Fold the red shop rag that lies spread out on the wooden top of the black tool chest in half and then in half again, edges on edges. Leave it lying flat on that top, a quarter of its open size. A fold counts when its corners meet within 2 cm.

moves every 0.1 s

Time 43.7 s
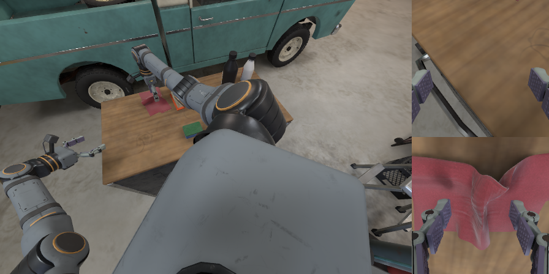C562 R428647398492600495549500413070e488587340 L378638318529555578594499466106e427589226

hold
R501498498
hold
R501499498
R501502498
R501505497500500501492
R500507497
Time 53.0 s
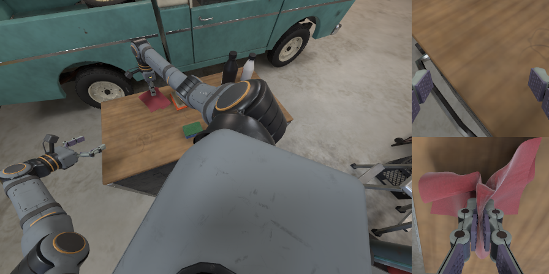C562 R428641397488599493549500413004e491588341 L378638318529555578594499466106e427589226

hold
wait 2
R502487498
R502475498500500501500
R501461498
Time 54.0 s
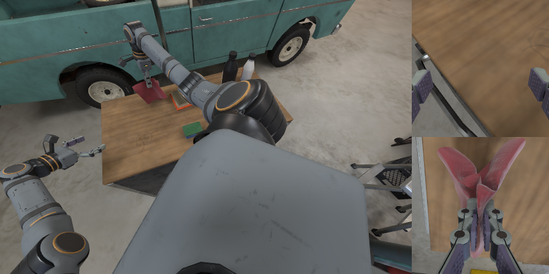C562 R428624396486599494551502414004e493587343 L378638318529555578594499466106e427589226

R500474477501488503500
R500485477501488502500
R500491480500489502500
R500495487500493501500
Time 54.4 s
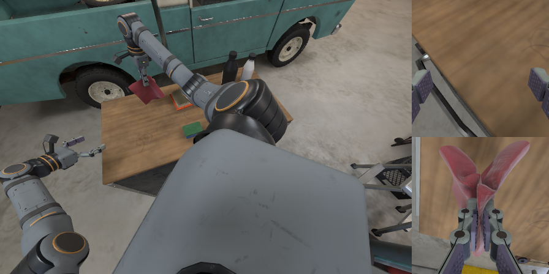C562 R427618389484599494561505421004e496589343 L378638318529555578594499466106e427589226

hold
hold
hold
hold
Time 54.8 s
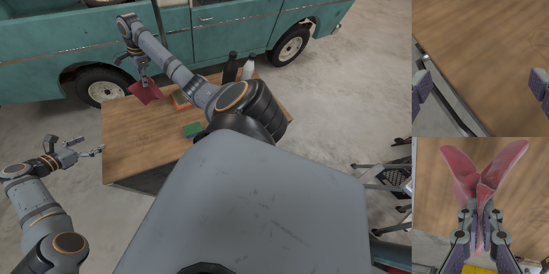C562 R427617388484598493564505423004e496589343 L378638318529555578594499466106e427589226

hold
hold
R500498499
hold
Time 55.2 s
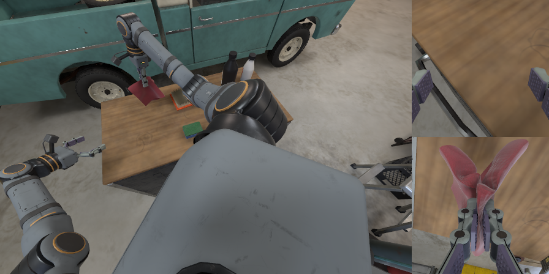C562 R427617388484598493564505423004e496589343 L378638318529555578594499466106e427589226

hold
R501499498
hold
hold
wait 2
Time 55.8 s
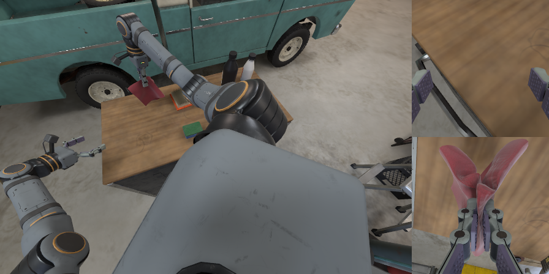C562 R427617388484598493564505423004e496589343 L378638318529555578594499466106e427589226

R503501495504502502500
R504505491507505504500
R507510484512508507500
R510514478514510508500
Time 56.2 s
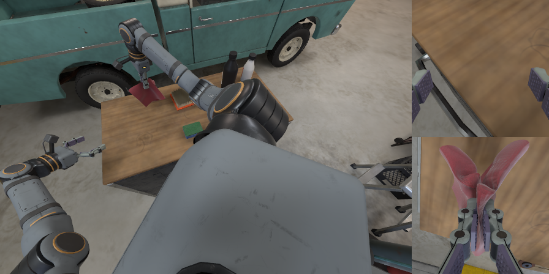C562 R428619386479598503558515420004e502593342 L378638318529555578594499466106e427589226

R512519470517511509500
R514523465518511509500
R514525461517510509500
R515525459515509508500
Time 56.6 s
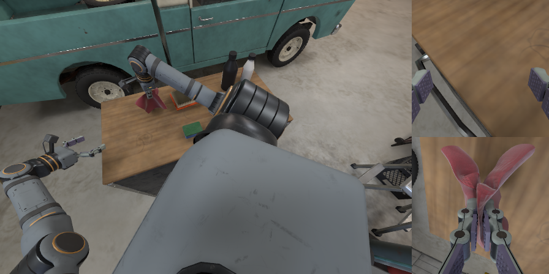C562 R432627375472593525546536419004e518602337 L378638318529555578594499466106e427589226

R515524458513507507500
R516524457511505506500
R517524457509503504500
R517524457507502503500
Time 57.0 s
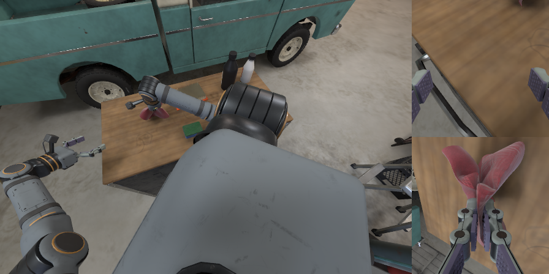C562 R437635362468587538539549422004e530611326 L378638318529555578594499466106e427589226

R517525458506502503500
R517527459
R516529462503501502500
R515529464
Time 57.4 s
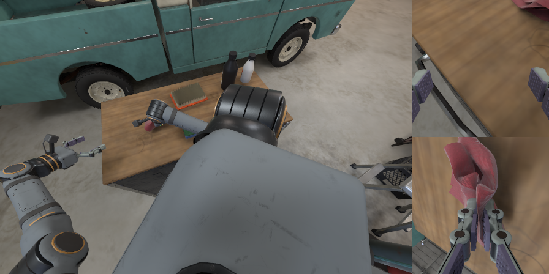C562 R442645350466584543536554424004e536618307 L378638318529555578594499466106e426589227

R513528469502500500500
R511524474
R508517482
hold
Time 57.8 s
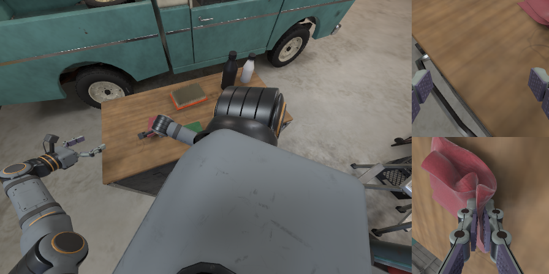C562 R445652343466583544536555425004e539621290 L378638318529555578594499466106e426589227

hold
hold
R500500499500500500490
hold
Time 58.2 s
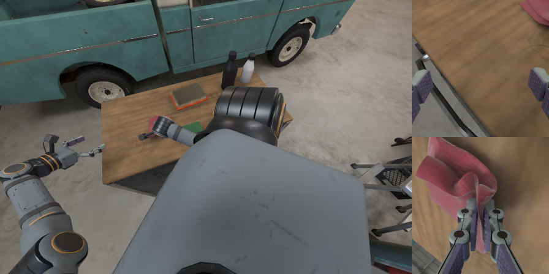C562 R445652342466583544536555425005e539621288 L378638318529555578594499466106e426589227

hold
R501499499
hold
hold
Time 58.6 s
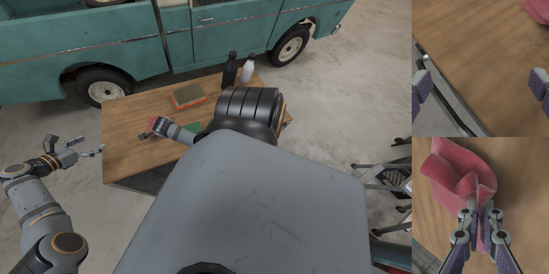C562 R445652342466583545536555425004e539621288 L378638318529555578594499466106e426589227

R501501499
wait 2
R501502498501499501500
R502502497504498503500
R502503495507497506500
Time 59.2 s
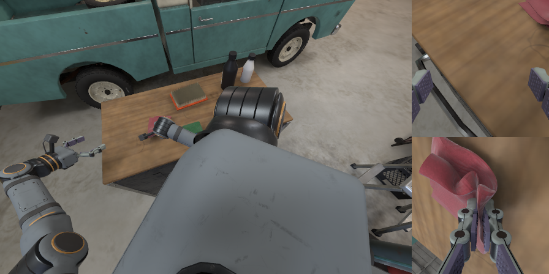C562 R445652342464582545536557426004e540621287 L378638318529555578594499466106e426589227

R503503494510496507500
R503503493511496508500
R502502493511495508500
R502502494510496507500
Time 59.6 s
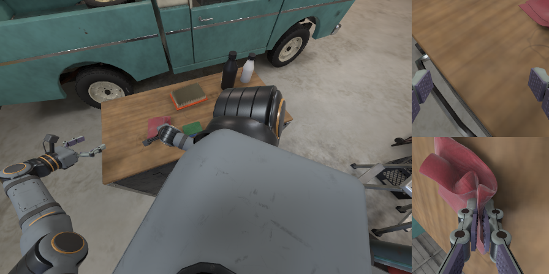C562 R445653340456573553534568435004e545619278 L378638318529555578594499466106e426589227

R501502495508496506510
R501499498505498504508
R500496500503498503517
R500492502
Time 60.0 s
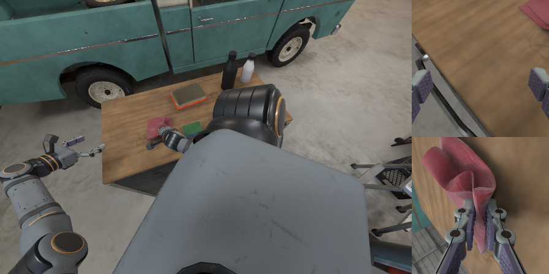C562 R446653340451566556532574441012e548617273 L378638318529555578594499466106e426589227

R500492502500500501514
R500492501500500500500
R501492499500500500505
R506488493
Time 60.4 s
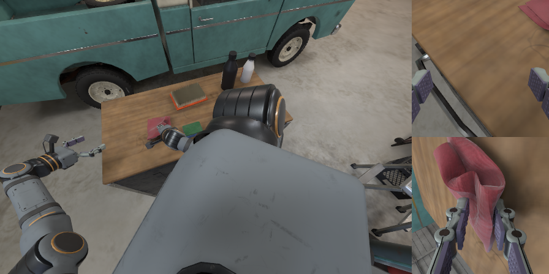C562 R446651340450566556532574441027e549617275 L378638318529555578594499466106e426589227

R511483487
R515477483499500499500
R515475483497500498509
R508476491492501496500
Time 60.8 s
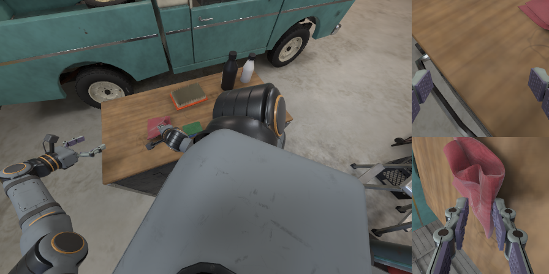C562 R449645336450567555533573441032e550615268 L378638318529555578594499466106e426589227

R499480502486501494513
R491484512480501491500
R487487520477501489513
R486489524475502487500
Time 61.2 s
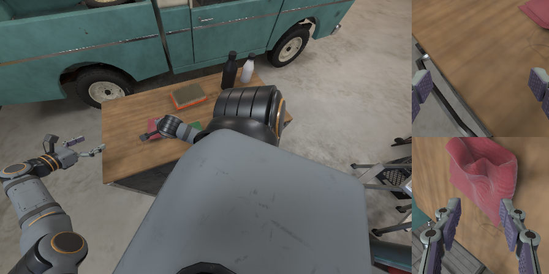C562 R447640338456579542537559428050e548618293 L378638318529555578594499466106e426589227

R486490526474502485514
R485492526472502485500
R485494525472502485511 L502498496501500500500
R486495523475502487500
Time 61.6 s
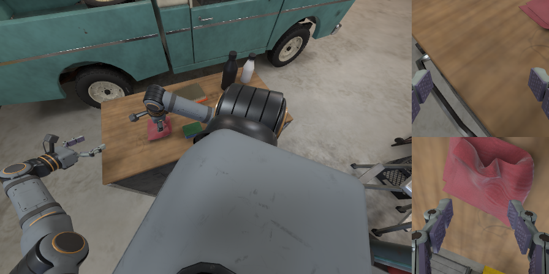C562 R443638344469593520542533415066e535611323 L378638318529555578594499466106e427589226

R488496518479502490500
R492497511486501494500
hold
hold
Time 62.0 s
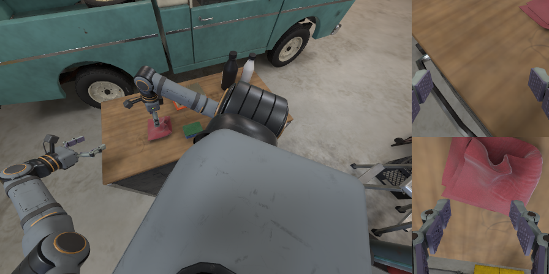C562 R439638350480598498543507410070e525608330 L378638318529555579594499466106e427590226

R501498499
hold
hold
R503499501502492500496
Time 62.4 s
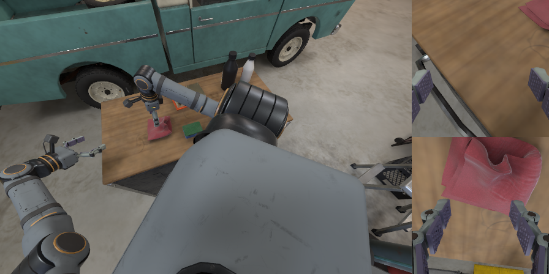C562 R439638351480598498543507410070e524608330 L378638318529555579594499466106e427590226

R507499503503482499491
R511499505505471499500
R514499506506464499485
R515499507507459499500
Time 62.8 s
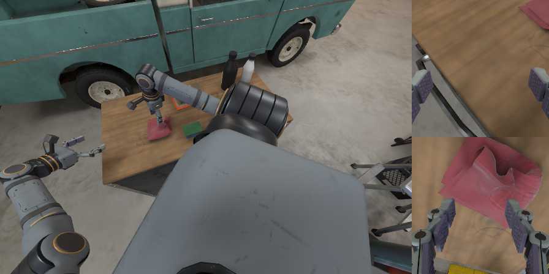C562 R442638352482598497565510424056e527606333 L378638318529555579594499466106e427590226

R515499508508457499494
R515500508508456499500
R515501508507456498495
R514504507507460498500
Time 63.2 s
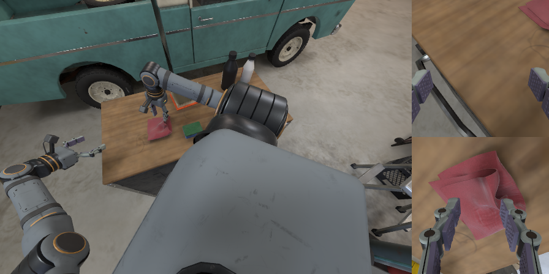C562 R446638355484599497592514464046e531602336 L378638318529555579594499466106e427590226

R512508506506466499500
R509514504504476499500
R506519502
R503522500501494500500
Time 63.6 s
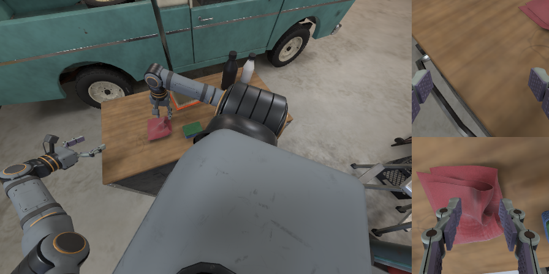C562 R449642357486599497599513495045e534601337 L378638318529555579594499466106e427590226

R502522499501498500460
R501515498501499500460
R501508498500500500460
R501502498500500500462
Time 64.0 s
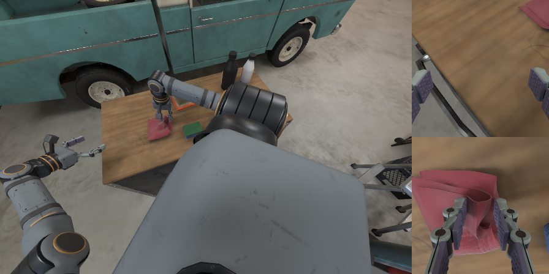C562 R449648357487599498599513498027e534604334 L378638318529555579594499466106e427590226

hold
hold
hold
hold
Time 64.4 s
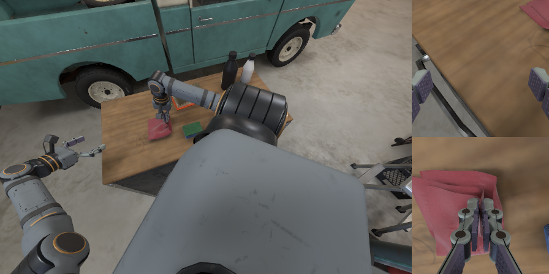C562 R449648357487599497599513497003e534604334 L378638318529555579594499466106e427590226

R501498499
R502499502498499503500
R504499505495498506500
R506500508492497509500
R508500510489497512500
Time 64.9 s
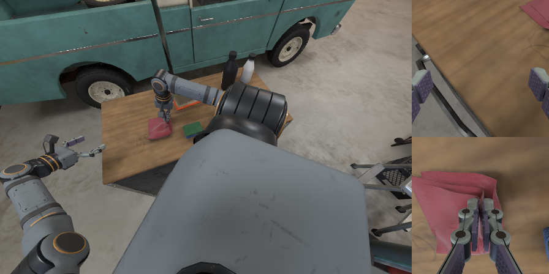C562 R450649358484598494599516498003e538600337 L378638318529555579594499466106e427590226

R508499512488496514500
R508500512488496515500
R507501511488496515500
R507502510489497515500
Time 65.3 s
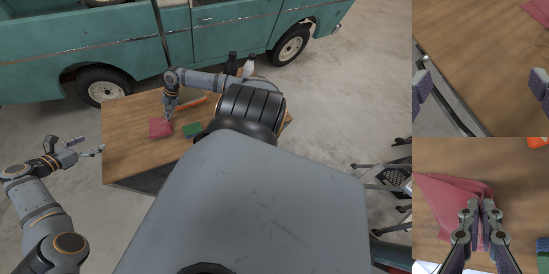C562 R452649362468592479595532500003e545587344 L378638318529555579594499466106e427590226

R507503509490497515500
R507504509491498515500
R506504508492498514500
R505503506494498511500
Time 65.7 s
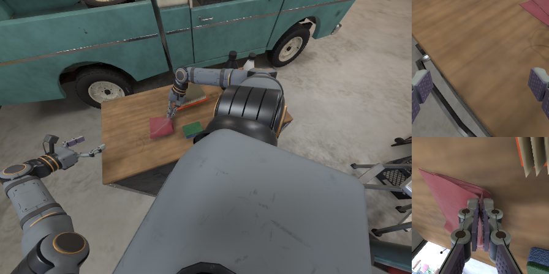C562 R454651366455583468588547498003e549582346 L378638318529555579594499466106e427589226

R504501504496499507500
hold
hold
hold
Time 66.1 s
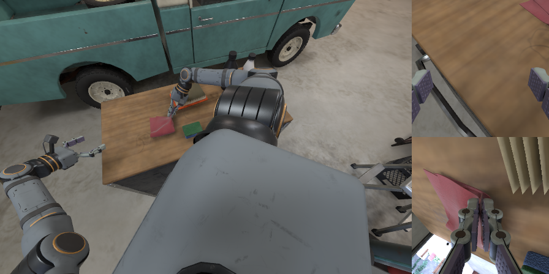C562 R454652367450579464585553497003e549582346 L378638318529555579594499466106e427589226

hold
hold
R504497497500502498500
R506495495499504497500
R508493494498506496500
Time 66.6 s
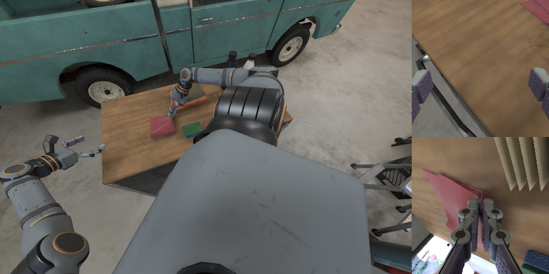C562 R455651367451580465586551495003e550580346 L378638318529555579594499466106e427589226

R509493493497507495500
R510495492495508496500
R510498492494508497500
R510500493494508498500
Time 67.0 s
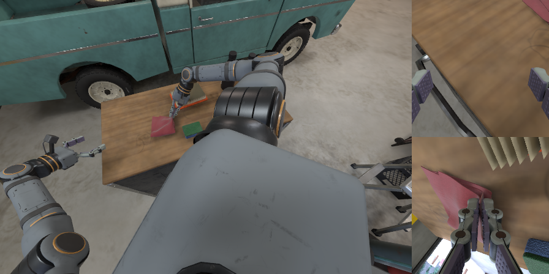C562 R458650365452580466587547486003e552572349 L378638318529555579594499466106e427590226

R509501494494507499500
R507501496
hold
hold
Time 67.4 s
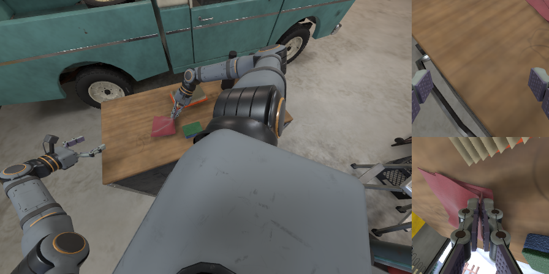C562 R459651364450579464587545478003e552568350 L378638318529555579594499466106e427589226

hold
R499495499500500500519
R495491501500500499521
R496486504499498496500
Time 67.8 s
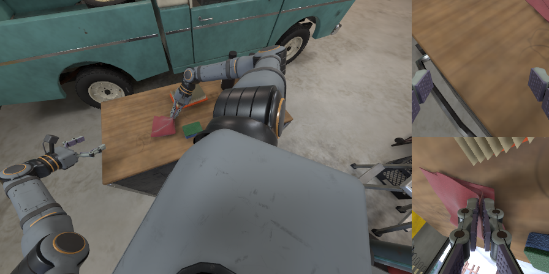C562 R458650364450579464587545478007e552569350 L378638318529555579594499466106e426589226

R499482506498496492525
R502477509500493486500
R501474509503491482514
R493474505510490480500
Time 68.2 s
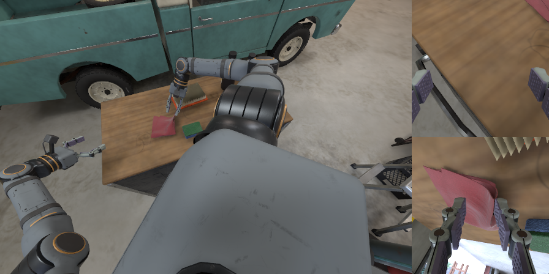C562 R458643367466585461594531486037e548576349 L378638318529555579594499466106e426590226

R484477500517490481509
R472485496522491484500
R464492493525492487507
R459498492525493490500
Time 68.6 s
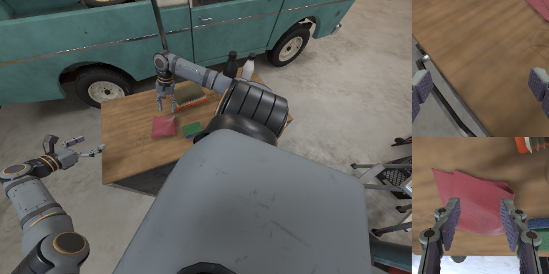C562 R450640367485597479599516501049e534592344 L378638318529555579594499466106e427590226

R459500491523494492504
R463500491520494493500
R470500492517495495500
R481500494
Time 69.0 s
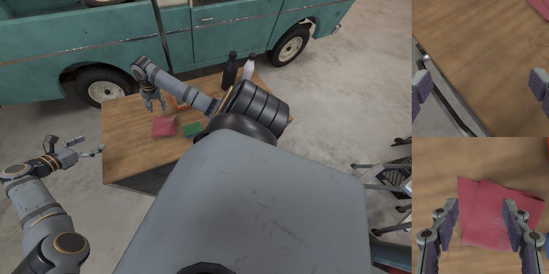C562 R439640365493600499599507510052e515606333 L378638318529555579594499466106e427590226

R490499496507498498500
hold
R500499498
R501499498500500500500
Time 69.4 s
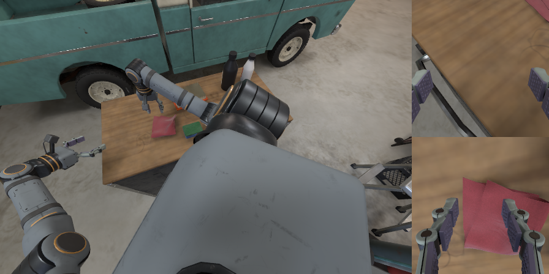C562 R437640365494600503599505511052e511608330 L378638318529555579594499466106e427590226

hold
hold
hold
R499512497499499497495
R498525495498498494494
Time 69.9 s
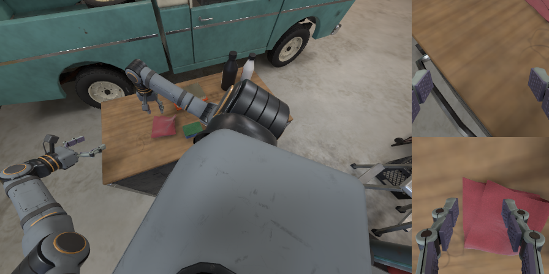C562 R437642364496600502599504511051e510608329 L378638318529555579594499466106e427590226

R497533494498498493500
R497532494499498494500
R498526496500499496500
R500520497500500498494
